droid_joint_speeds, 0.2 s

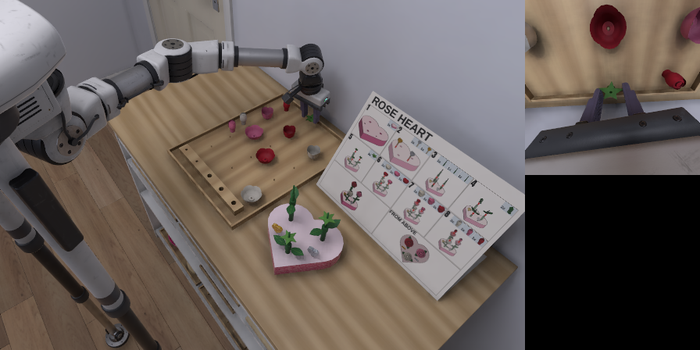R joints -7 83 93 59 100 78 136, 877 -260 45, 14 -3 -99, 17 99 0, 35. Torso joints 690. Base. Camera 3 -637 858, 55 35 -76, 54 -84 0

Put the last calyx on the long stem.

[-0.23, 0.20, -0.05, 0.82, -0.05, 0.21, -0.35, 1.00, 0.000, 0.000, 0.000, 0.00]
